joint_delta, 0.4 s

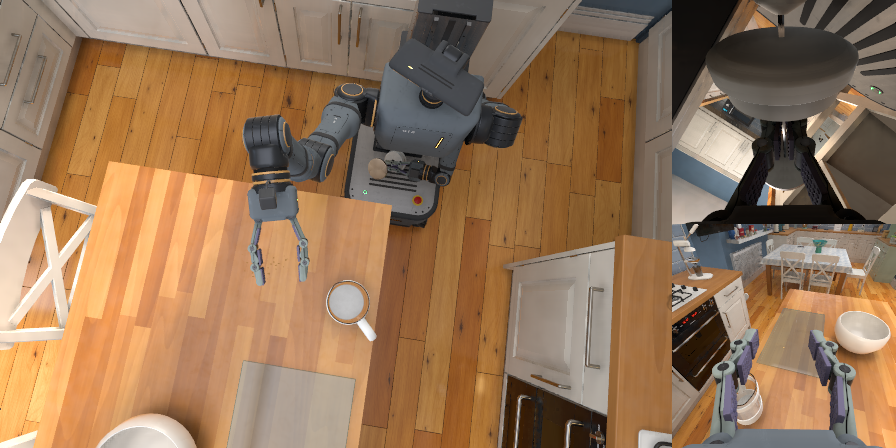R joints 120 12 51 23 -99 -9, 594 -270 1337, 93 24 -26, 25 -97 0, 58. L joints -43 -6 83 69 -84 78, 42 -41 358, -14 -96 -23, 80 3 -60, 4. Torso joints 390. Camera 625 -173 2062, -17 -3 -98, -16 99 0

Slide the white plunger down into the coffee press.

L494504524506496454496
